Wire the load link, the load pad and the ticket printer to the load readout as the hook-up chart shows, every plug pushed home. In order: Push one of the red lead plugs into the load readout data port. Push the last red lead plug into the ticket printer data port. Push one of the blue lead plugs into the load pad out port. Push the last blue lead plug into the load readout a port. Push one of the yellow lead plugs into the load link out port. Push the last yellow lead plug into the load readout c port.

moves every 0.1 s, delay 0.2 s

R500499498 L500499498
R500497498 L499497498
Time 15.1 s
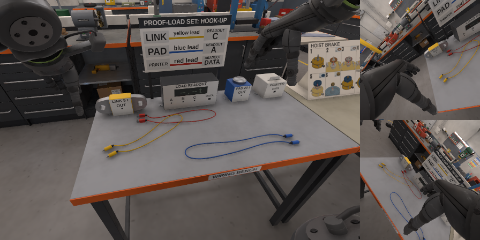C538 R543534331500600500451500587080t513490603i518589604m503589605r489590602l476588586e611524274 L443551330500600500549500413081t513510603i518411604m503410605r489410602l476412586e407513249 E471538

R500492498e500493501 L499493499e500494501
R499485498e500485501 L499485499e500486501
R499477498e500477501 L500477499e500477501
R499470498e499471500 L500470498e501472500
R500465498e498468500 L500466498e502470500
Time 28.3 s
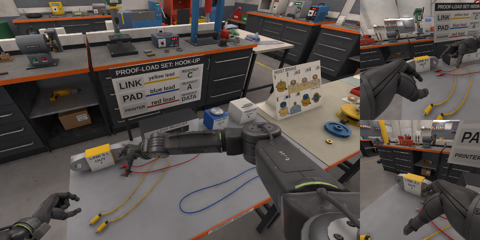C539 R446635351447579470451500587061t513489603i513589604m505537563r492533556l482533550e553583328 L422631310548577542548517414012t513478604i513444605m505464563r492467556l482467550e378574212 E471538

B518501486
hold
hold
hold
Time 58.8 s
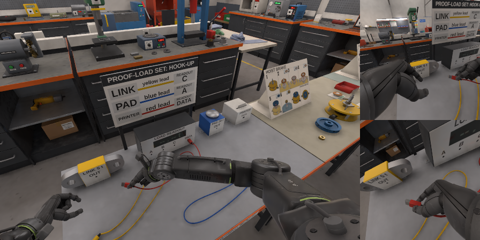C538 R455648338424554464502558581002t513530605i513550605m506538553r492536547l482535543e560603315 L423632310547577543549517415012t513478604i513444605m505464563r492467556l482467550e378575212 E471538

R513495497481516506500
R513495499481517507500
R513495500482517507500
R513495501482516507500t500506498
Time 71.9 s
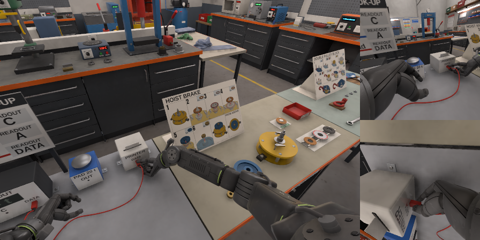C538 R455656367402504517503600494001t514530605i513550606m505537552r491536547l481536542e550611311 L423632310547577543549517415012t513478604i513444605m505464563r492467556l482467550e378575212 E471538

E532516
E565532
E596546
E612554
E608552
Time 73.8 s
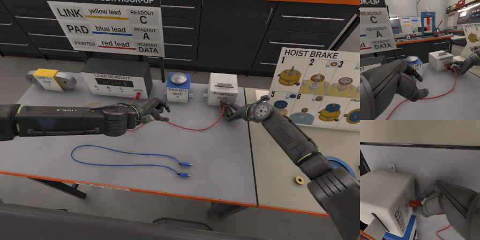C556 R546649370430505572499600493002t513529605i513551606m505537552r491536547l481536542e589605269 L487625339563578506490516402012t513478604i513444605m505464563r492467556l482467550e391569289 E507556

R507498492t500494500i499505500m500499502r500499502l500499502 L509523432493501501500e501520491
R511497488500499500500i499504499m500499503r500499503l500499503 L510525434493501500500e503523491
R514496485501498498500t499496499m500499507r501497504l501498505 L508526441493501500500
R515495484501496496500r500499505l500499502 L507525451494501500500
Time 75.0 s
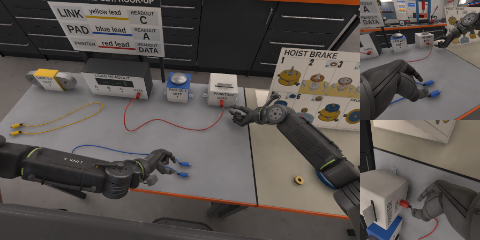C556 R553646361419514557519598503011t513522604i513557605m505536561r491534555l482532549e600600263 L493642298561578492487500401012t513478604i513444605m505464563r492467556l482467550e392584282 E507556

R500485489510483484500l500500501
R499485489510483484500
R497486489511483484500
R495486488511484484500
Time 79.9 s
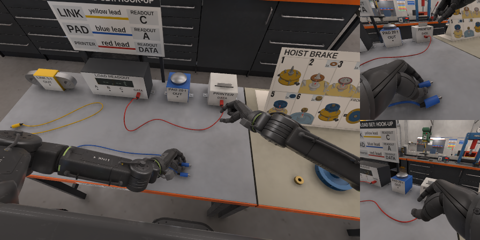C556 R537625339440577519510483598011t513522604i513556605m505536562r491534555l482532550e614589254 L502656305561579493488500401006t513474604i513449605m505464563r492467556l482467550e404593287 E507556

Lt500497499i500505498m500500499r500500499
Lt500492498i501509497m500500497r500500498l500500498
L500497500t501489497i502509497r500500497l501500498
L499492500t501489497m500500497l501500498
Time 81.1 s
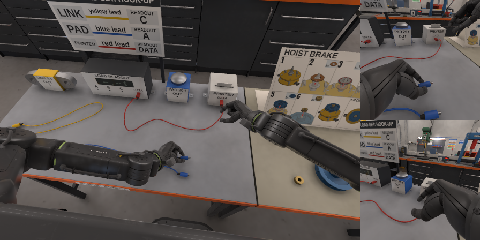C556 R537625339440577519510483598011t513522604i513556605m505536562r491534555l482532550e614589254 L501648310565575496508488401003t513473604i513451605m505463555r492467550l482467545e402591288 E507556

L494491524487478494500
L494493525488478493500
L493495527488478493500
L493496528489478493500e505499505
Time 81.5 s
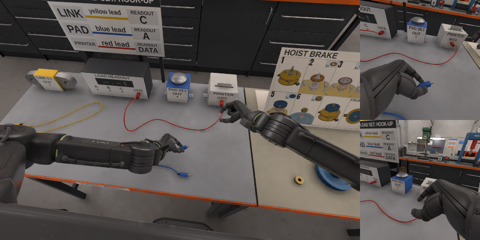C556 R537626339440577519510483598011t513522604i513556605m505536562r491534555l482532550e614589254 L499645318571571502530472409004t513472604i513451605m505462553r492466548l482466544e403590289 E507556

L494497529489478492500r500499499l500499499
L494498530489478492500e506505502
L494500531489478491500e507513495
L493501531489478491500e508518492
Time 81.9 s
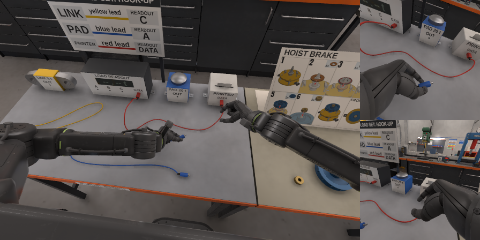C556 R537626339440577519510483598011t513522604i513556605m505536562r491534555l482532550e614589254 L498644327575565511547458423004t513472604i513451605m505462553r492466548l482466543e404590290 E507556

L493502532489478491500r499499500e510519491
L494503532490478490500e513520492
L495504532490477490500e516520493
L495505533491477490500e519523492
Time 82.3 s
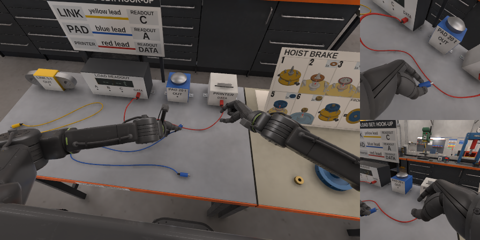C556 R537625339440577519510483598011t513522604i513556605m505536562r491534555l482532550e614589254 L496644338577560521559444442004t513472604i513451605m505462553r492465547l482465543e406594288 E507556

L495505534491477490500e522524491
L494505535492478489500e523521494
L495505536492478489500e525518497
L496505536493478489500e528517499
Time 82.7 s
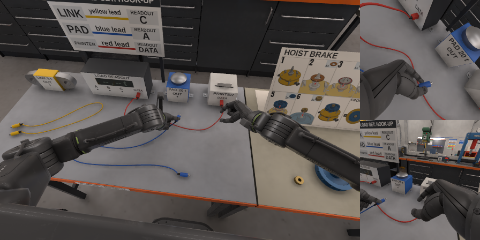C556 R537626339440577519510483598011t513522604i513556605m505536562r491534555l482532550e614589254 L494645350577554535564432464004t513472604i513451605m505462553r491464547l482465543e412601286 E507556

L498506535493479489500e531516500
L500506532494481490500e533514500
L501506528496486493500e530510502
L502505523498491496500
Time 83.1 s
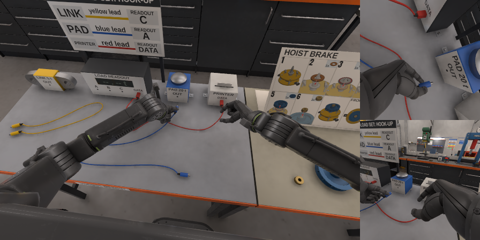C556 R537625339440577519510483598011t513522604i513556605m505536562r491534555l482532550e614589254 L493647362574548548560422485004t513472604i513451605m505462553r491464547l482465543e420606285 E507556

L502503516
L501501509
hold
hold
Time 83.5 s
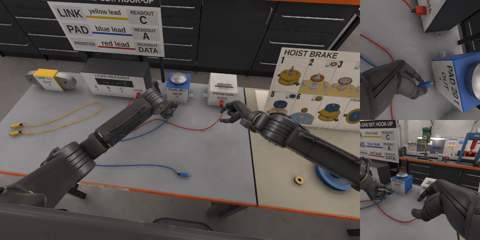C556 R537626339440577519510483598011t513522604i513556605m505536562r491534555l482532550e614589254 L493649369571546554557418494004t513472604i513451605m505462553r491464547l482465543e428609286 E507556

hold
hold
L499499504499498500500
L499499508498497500500
L500499510
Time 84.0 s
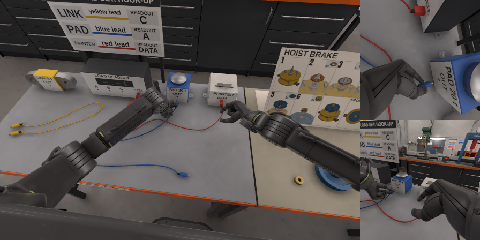C556 R537626339440577519510483598011t513522604i513556605m505536562r491534555l482532550e614589254 L493649370571546554557418494004t513472604i513451605m505462553r491464547l482465543e429609287 E507556

L500499510
L500499508
L500499506
L500499505
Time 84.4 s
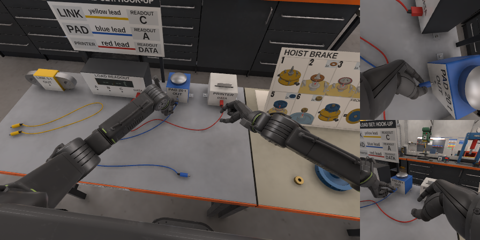C556 R537626339440577519510483598011t513522604i513556605m505536562r491534555l482532550e614589254 L493649373569547555558418497004t513472604i513451605m505462553r491464547l482465543e431608289 E507556

L500499504
Lt503490497
hold
hold
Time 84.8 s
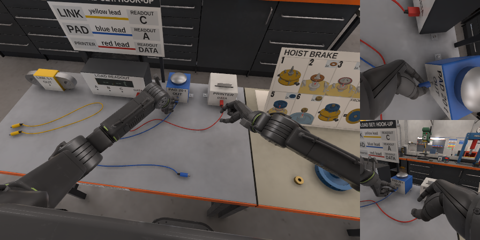C556 R537626339440577519510483598011t513522604i513556605m505536562r491534555l482532550e614589254 L493649375569547555558418497004t512472604i513451605m505462553r491464547l482465543e433607290 E507556

L500499501t503488496i502511496
Lt503487496i502513496
L500499502i502513495
L500499503
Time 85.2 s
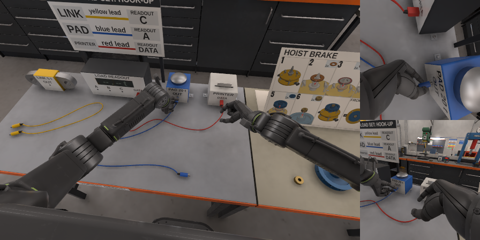C556 R537626339440577519510483598011t513522604i513556605m505536562r491534555l482532550e614589254 L494649376569547555558418497003t513472604i513451605m505462553r491464547l482465543e433607290 E507556

hold
hold
hold
L500500500t503491497i502510497
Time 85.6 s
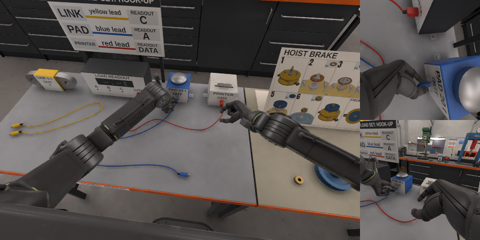C556 R537626339440577519510483598011t513522604i513556605m505536562r491534555l482532550e614589255 L494649376569547555558418497003t513472604i513451605m505462553r491464547l482465543e433607291 E507556

L501500499t501497499i501503499
L501501498t500501500i500499500
L502501498t500501500
L503501498t500502500i499499500
Lt500502500i499498500
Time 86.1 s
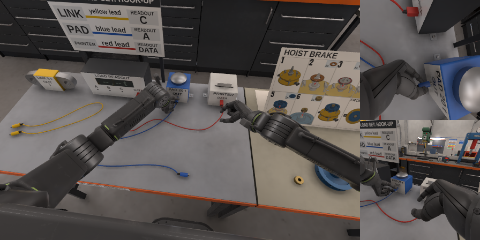C556 R537626339440577519510483598011t513522604i513556605m505536562r491534555l482532550e614589254 L494649376569547555558418497004t512472604i513450606m505462553r491464547l482465543e433607291 E507556

L502500498t500503500i499497500
Lt500502500
Lt500501500i500498499m500500502r500500501l500500501
Lm500502503
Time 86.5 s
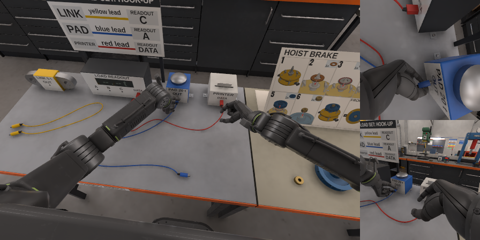C556 R537626339440577519510483598011t513522604i513556605m505536562r491534555l482532550e614589254 L495649376569547555558418497008t512474604i513447606m505462553r491464547l482465543e434607290 E507556

Li500499500m500503505r500501505l500502504
Lm500500504r500501503l500501503
Lm500500504l501501505
Lt500501501r500500502
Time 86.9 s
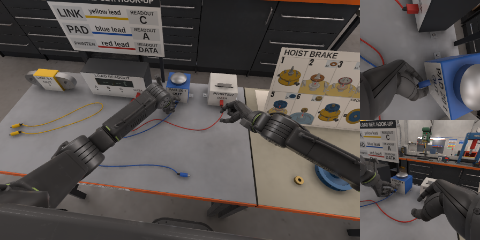C556 R537626338440577519510483598011t513522604i513556605m505536562r491534555l482532550e614589254 L495649375569547555558418497009t512476604i513445605m505464556r491465549l481466545e434607290 E507556

Lt500496501i500505500m500500504r500501504l501501503
hold
Lt501494500i501506500m500499502
Lt501494500i501506500
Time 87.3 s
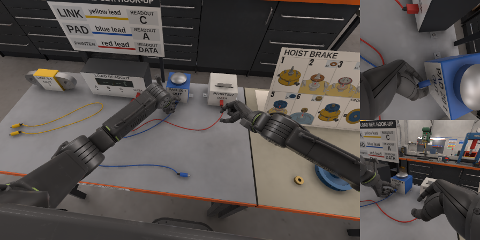C556 R537626339440577519510483598011t513522604i513556605m505536562r491534555l482532550e614589254 L495649375569547555558418497009t512476605i513445606m505464560r491466553l482467549e434607290 E507556

Lt500497499i500502499
Lt501491497i501509497m500500499l500500499
Lt502484493i503517493m500500497r500500498l500500498
Lt502478491i504522491l501500498
